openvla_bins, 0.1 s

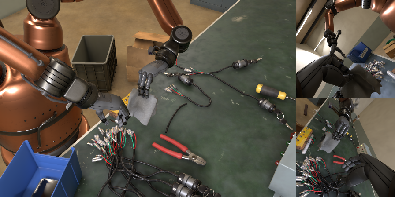R -95 58 805, 5 73 68, 96 -23 18, 20, tips 13 23 104, 17 55 105, 3 56 106, -11 56 102. L -22 -17 920, -31 92 24, 53 -4 85, 0, tips 13 -27 104, 15 -40 105, 4 -38 105, -10 -38 103. Camera 755, -5 -72 -69

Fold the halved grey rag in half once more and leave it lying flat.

128 128 128 128 128 128 64 128 128 128 128 128 128 128 128 128 128 128 128 126 131 127 117 123 134 0 128 128 128 128 128 128 128 128 128 128 128 128
